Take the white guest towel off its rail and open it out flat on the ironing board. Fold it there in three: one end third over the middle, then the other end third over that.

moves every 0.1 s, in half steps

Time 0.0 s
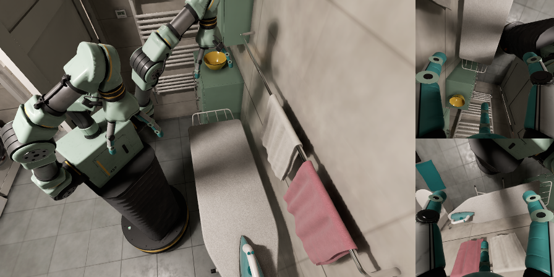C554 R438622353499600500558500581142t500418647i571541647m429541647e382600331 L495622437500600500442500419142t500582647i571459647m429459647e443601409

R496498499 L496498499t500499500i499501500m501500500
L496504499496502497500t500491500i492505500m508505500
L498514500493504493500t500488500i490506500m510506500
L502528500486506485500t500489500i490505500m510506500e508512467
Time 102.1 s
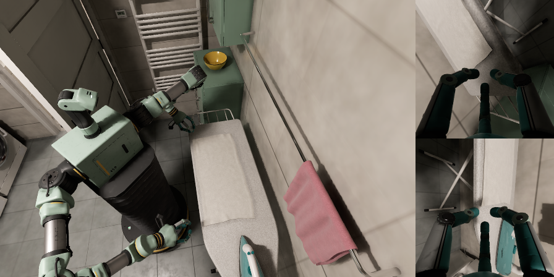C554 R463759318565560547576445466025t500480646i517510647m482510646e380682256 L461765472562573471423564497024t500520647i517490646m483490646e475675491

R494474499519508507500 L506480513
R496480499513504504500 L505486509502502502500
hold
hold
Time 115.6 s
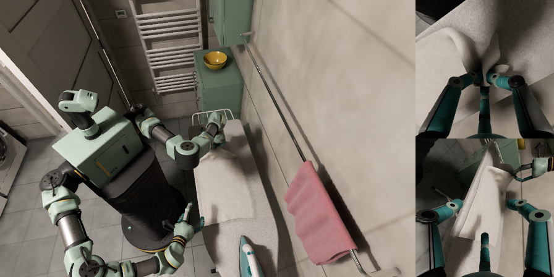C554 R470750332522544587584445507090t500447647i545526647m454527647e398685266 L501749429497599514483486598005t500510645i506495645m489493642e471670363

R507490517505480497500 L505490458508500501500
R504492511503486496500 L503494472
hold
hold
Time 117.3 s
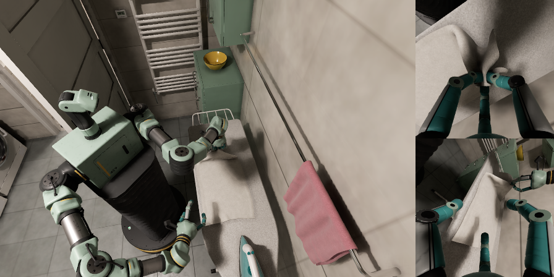C554 R471750334516543589582444512090t500447647i545526647m454527647e402686269 L502748424497599517484483597005t500510645i506495645m489493642e466672358

hold
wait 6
L500498488504500499500
L503502472508500499500e474514477
L504508452512500502500e464486475
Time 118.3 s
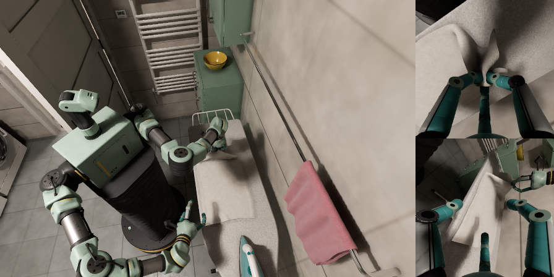C554 R471750334516543589582444512090t500447647i545526647m454527647e402686269 L502749423497598519484481597005t500510645i506495645m489493642e464673357

L505512436516500503500e466444486
L509520426518500503500e470422497
L512524419520500502500e477430502
L514536419520500502500e486460502
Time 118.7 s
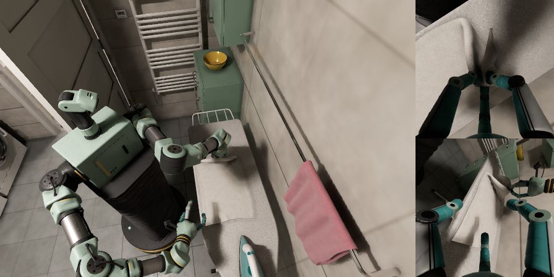C554 R471750333516543589582444512090t500447647i545526647m454527647e402686269 L503752412495596528484472595005t500510645i506495645m489493642e459663355

L514542421520500502500e492490499
L513550427520500502500e499516496
L510556433520500502500e505536493
L508558441520500502500e508550491
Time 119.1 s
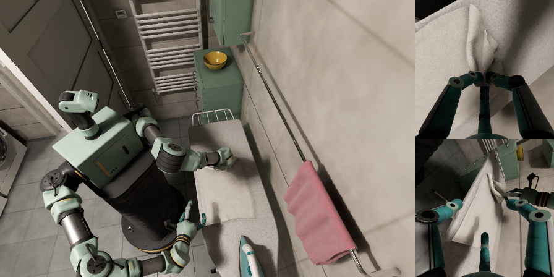C554 R471750333516543589582444512090t500447647i545526647m454527647e402686269 L506760400493592539485461591005t500510645i506495645m489493642e457662354

L507558446520498503500e510558492
L506552454516498503500e511558494
L504542466512500502500e509552495
L502526480508500499500e506534499
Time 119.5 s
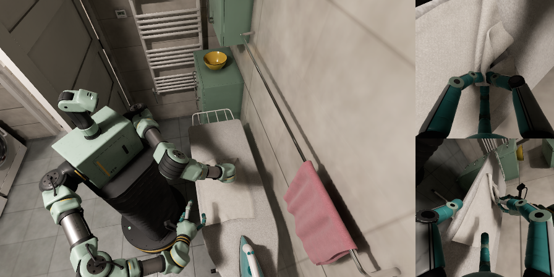C554 R471750333516543589582444512090t500447647i545526647m454527647e402686269 L507768392492588548485452586005t500510645i506495645m489493642e458670353

Le506522501
hold
hold
hold
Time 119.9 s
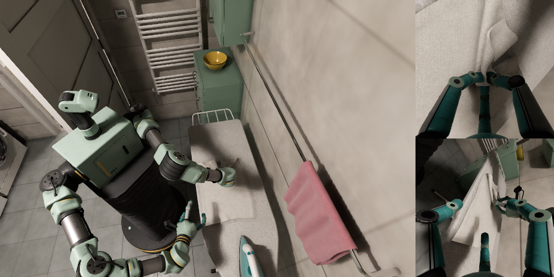C554 R471750333516543589582444512090t500447647i545526647m454527647e402686269 L507770391492587549485450585005t500510645i506495645m489493642e458672353

hold
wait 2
L497498504
hold
hold
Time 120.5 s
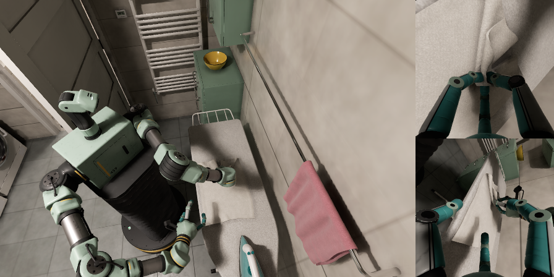C554 R471750333516543589582444512090t500447647i545526647m454527647e402686269 L507770391492587549485450585005t500510645i506495645m489493642e459672353

L498498502
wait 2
L497488508498500500500
L495478515494500499500
L493462527490500498500
L493452537488500498500
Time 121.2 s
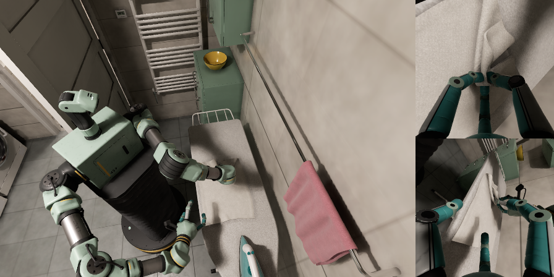C554 R471750333516543589582444512090t500447647i545526647m454527647e402686269 L507768392492588547485452586005t500510645i506495645m489493642e459669354

L492444545486500498500
L491442551486500500500
L490442555484500499500
L488444557482500499500
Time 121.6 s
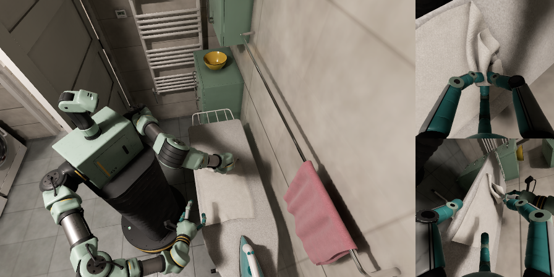C554 R471750333516543589582444512090t500447647i545526647m454527647e402686269 L506759400493591540485459590005t500510645i506495645m489493642e461657359

L489448561482500497500
L487452565482500497500e530420570
L486458567482498497500
L485464571480498497500e536430586
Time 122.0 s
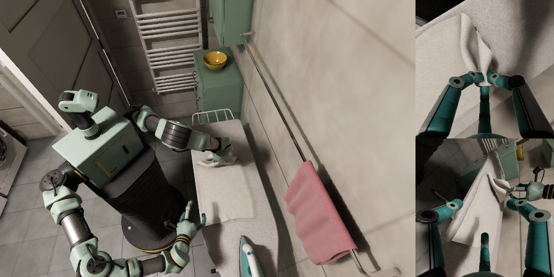C554 R471750333516543589582444512090t500447647i545526647m454527647e402686269 L504752409495595531484469594005t500510645i506495645m489493642e465643370

L485474573480500497500e537442588
L486482577480500497500e539452592
L486486577480500497500e539458598
L486490579480500497500e537460612
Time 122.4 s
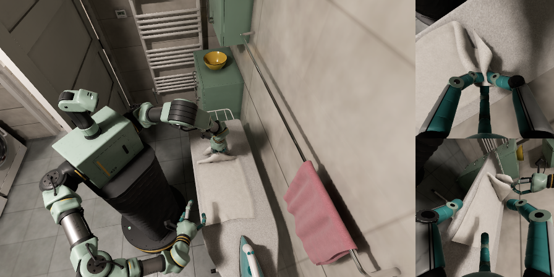C554 R471750334516543589582444512090t500447647i545526647m454527647e402686269 L502748421496598520484480597005t500510645i506495645m489493642e471633385

L484492578478500496500e536462628
L482498578478500496500
L482510576480500497500
L485522573482500497500
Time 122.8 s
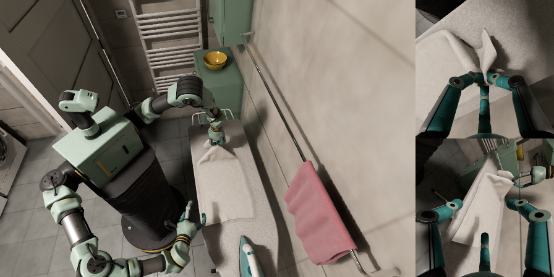C554 R471750334516543589582444512090t500447647i545526647m454527647e402686269 L500748433498600508483492598005t500510645i506495645m488493642e476626408

L486534567486500498500
L487542561489500496500
L487550552492500497500
L485556550
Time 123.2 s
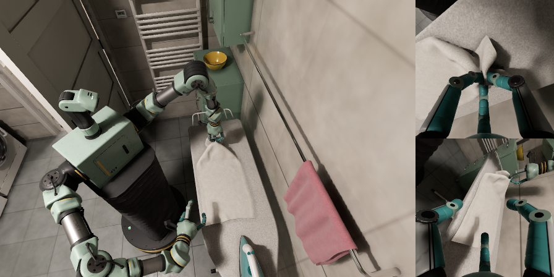C554 R471750334516543589582444512090t500447647i545526647m454527647e402686269 L499755443500600501483499599005t500510645i506495645m489491641e481628430

L491558541
L492560535
L494554525
L493544517
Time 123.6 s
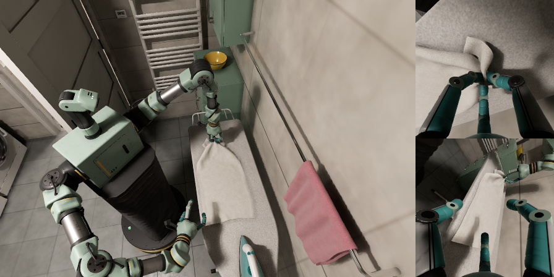C554 R471750334516543589582444512090t500447647i545526647m454527647e402686269 L498765449500600500483500599005t500510645i506495645m489491641e485637443

L494534511e520538512
L494532509e521536494
L492532509500500500500e527538476
L495532507e526540468
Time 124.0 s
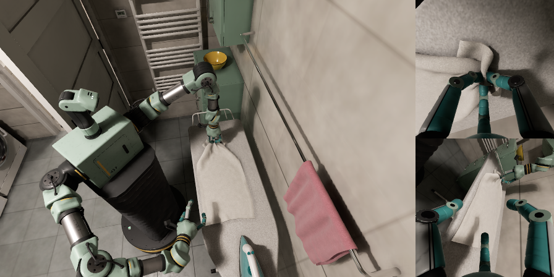C554 R471750334516543589582444512090t500447647i545526647m454527647e402686269 L497771451500600500483500599005t500510645i506495645m489491641e488642445

L497522506
hold
hold
hold
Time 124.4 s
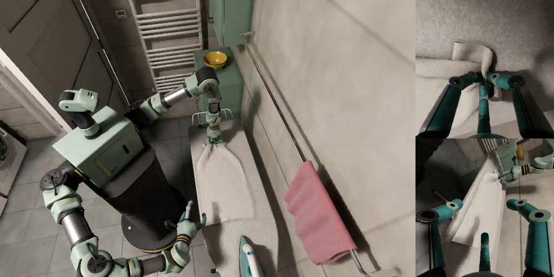C554 R471750334516543589582444512090t500447647i545526647m454527647e402686269 L497774452500600500483500599005t500510645i506495645m489491641e490645443

hold
hold
hold
L494498499
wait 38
L495490493
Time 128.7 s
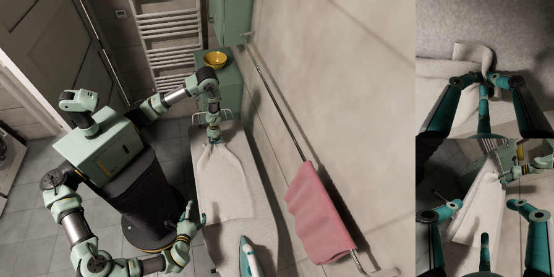C554 R471750334516543589582444512090t500447647i545526647m454527647e402686269 L497774452500600500483500599005t500510645i506495645m489491642e490645443

L496482487e502492452
L498472477e503486427
L499468469e501486415
L501472458502500500500e501490405
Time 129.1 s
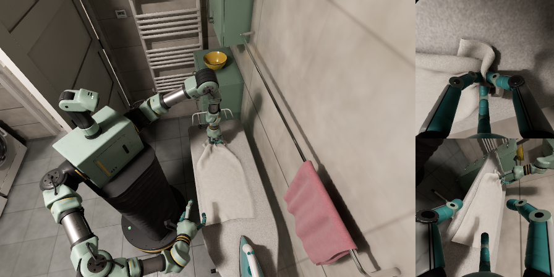C554 R471750334516543589582444512090t500447647i545526647m454527647e402686269 L498771449500600500483500599005t500510645i506495645m489491642e490643435

L503482450506500501500e500502386
L503492446510500502500e500516364
L505498446512500502500e496530349
L504500452512500502500e492534361
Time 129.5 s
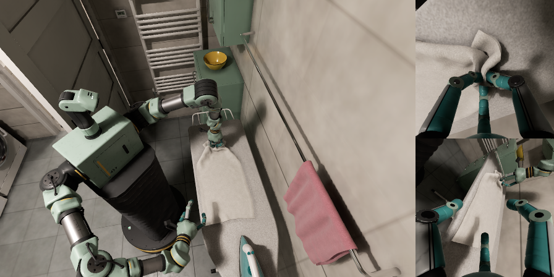C554 R471750334516543589582444512090t500447647i545526647m454527647e402686269 L499769441499600504483496599005t500510645i506495645m489491642e489643417

L503502460510500502500e490532386
L498500475e491524427
hold
L496498497
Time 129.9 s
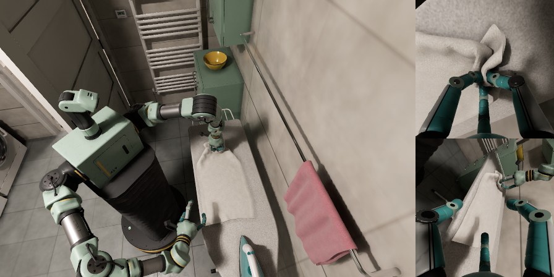C554 R471750333516543589582444512090t500447647i545526647m454527647e402686269 L500769436498600509484491598005t500510645i506495645m489491641e488647403

hold
hold
hold
hold
hold
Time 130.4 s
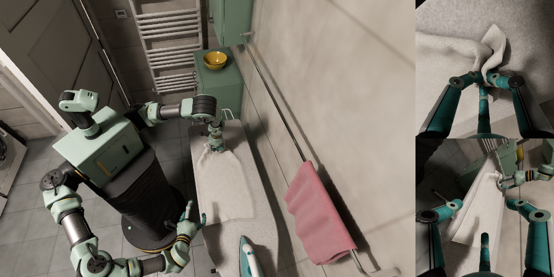C554 R471750334516543589582444512090t500447647i545526647m454527647e402686269 L500769436498600508484491598005t500510645i506495645m489491641e488647403

L494498499
hold
hold
hold
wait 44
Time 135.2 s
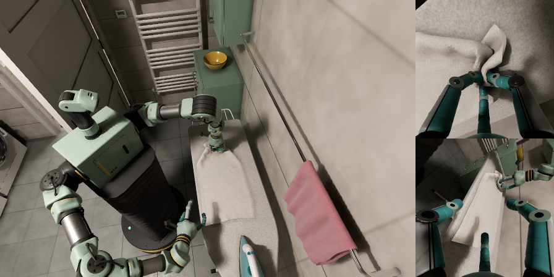C554 R471750334516543589582444512090t500447647i545526647m454527647e402686269 L500769436498600508484491598005t500510645i506495645m489491642e488647403

L496486497498500498500
L497472493494500497500e489488484
L498454489491500496500e480476476
L498442486488500498500e475472467
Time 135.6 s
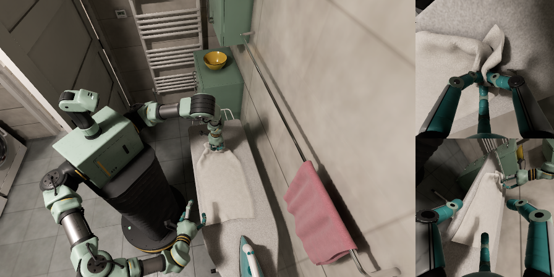C554 R471750334516543589582444512090t500447647i545526647m454527647e402686269 L500765434499600505484495598005t500510645i506495645m489491642e486645402

L498432486488500498500e469466468
L498426489490500498500e466460474
L497424493
L497428495
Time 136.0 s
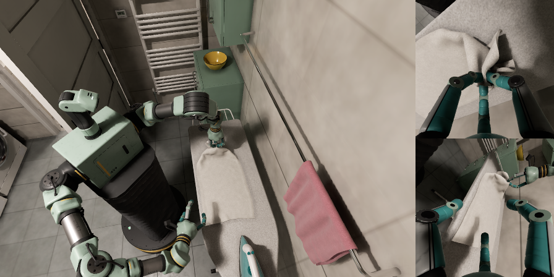C554 R471750334516543589582444512090t500447647i545526647m454527647e402686269 L500754432500600500484500599005t500510645i506495645m489491642e481638398

L496436497
L496450499
L498466502
hold
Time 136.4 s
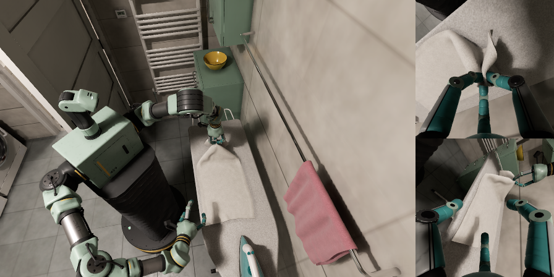C554 R471750334516543589582444512090t500447647i545526647m454527647e402686269 L500746432500600500484500599005t500510645i506495645m489491642e476632395

L498492502
hold
hold
hold
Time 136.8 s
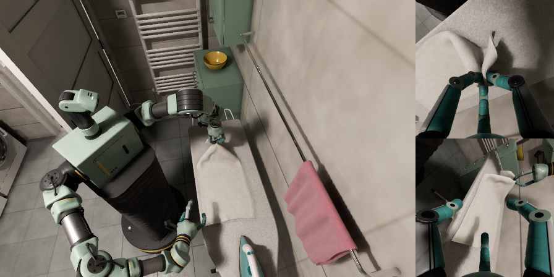C554 R471750334516543589582444512090t500447647i545526647m454527647e402686269 L500746432500600500484500599005t500510645i506495645m489491642e476632395

hold
hold
hold
hold
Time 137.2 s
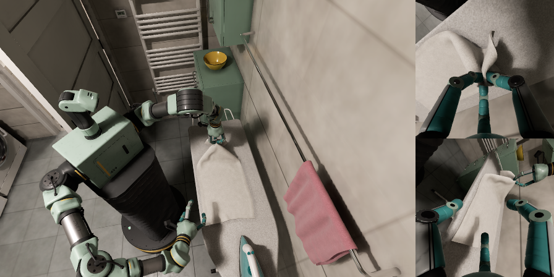C554 R471750334516543589582444512090t500447647i545526647m454527647e402686269 L500746432500600500484500599005t500510645i506495645m489491642e476632395

hold
hold
hold
hold
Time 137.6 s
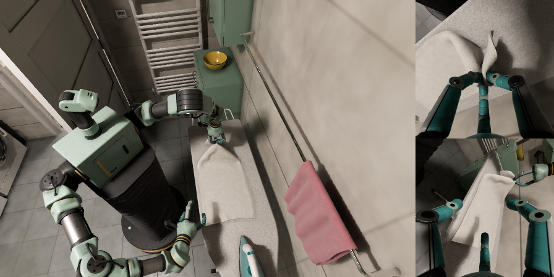C554 R471750334516543589582444512090t500447647i545526647m454527647e402686269 L500746432500600500484500599005t500510645i506495645m489491642e476632395

hold
hold
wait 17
R495498503 L498498500500498500500
R489498514501506504500t500509500i492495500m507495500 L496498499500494500500
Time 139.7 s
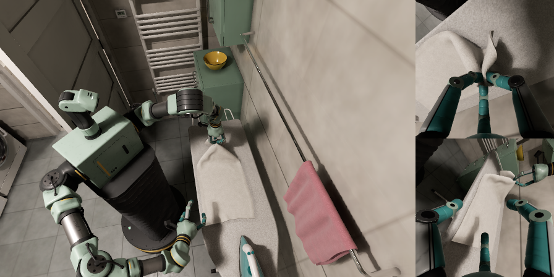C554 R471750334516543589582444512089t500447647i545526647m454527647e402686269 L500746432500600500483500599005t500510645i506495645m489491642e476632395

R481500529505512507500t500511500i490494500m510494500 L494496497500490500500
R469502549508520512500t500511500i490494500m510494500 L492494497500482500500
R462504566512526514500t500512500i489494500m511494500 L489494494500476500500
R457504580513530519500t500504499i496498499m504498499 L489494494500472500500
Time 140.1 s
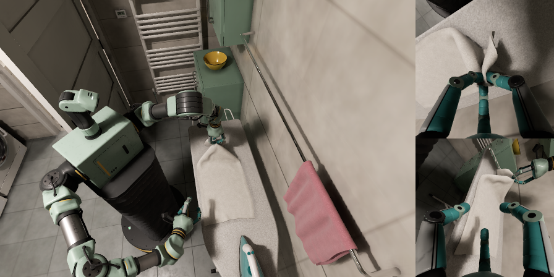C554 R467750342523540589586449501060t500463647i532519647m467519647e399687267 L499745432500600500473500596005t500510645i506495645m490491642e475633393

R456506586515532521500t500513496i484491495m516491495 L489494492500470500500e496508479
R458506590515534521500t500502499i498499499m502499499 L489494492498468500500e496506479
R459508594517534521500t500511498i488493497m512493497 L489494492500468500500e494508479
R463510597517534519500t500498502i504502502m497502502 L489494494500468500500e494510475
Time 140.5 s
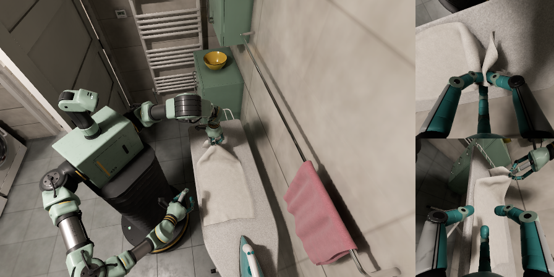C554 R461752356535536587590460480039t500472645i523513644m476514644e396692265 L498745430500600500457500590005t500510645i506495645m490491642e474633390

R466510598517534519500t500505500i494496499m507496499 L489494494500468500500
R468510598517534519500t500495501i506503502m495503502 L489492494500468500500
R472510599519534518500 L487492494500468500500
R474512601519534518500t500496501 L487494494500468500500i471517475
